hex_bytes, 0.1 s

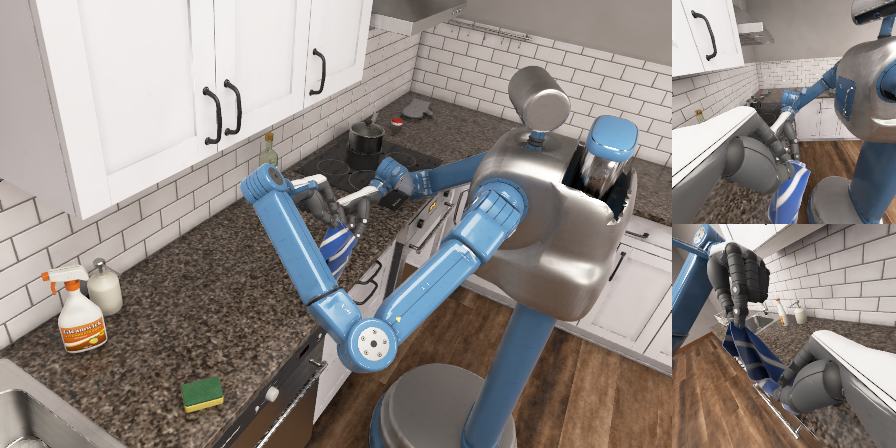R 140 901 1222, 1 62 -78, -100 2 0, 0, tips 21 57 177, 24 74 179, 9 64 89, -14 61 80, -31 59 72. L 79 773 1145, 57 82 5, -20 20 -96, 0, tips 22 -57 175, 23 -76 177, 9 -64 89, -15 -61 80, -31 -59 73. Camera 2037, 6 56 82, 99 -11 0

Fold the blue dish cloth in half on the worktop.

8187AF7907BD72A83EFFE80080080080080080080080080080080080080080080082181B8347DB79F849FFF800800800800800800800800800800800800800800800
